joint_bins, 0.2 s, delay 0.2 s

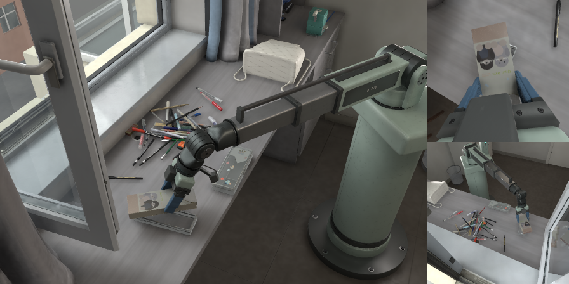R joints -14 92 138 191 -10 -66 23, 956 182 80, 46 -5 -89, -12 -99 0, 72. Camera 1115 1065 1059, -25 -72 -65, -95 33 0

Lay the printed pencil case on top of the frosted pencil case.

137 128 118 117 147 129 87 168
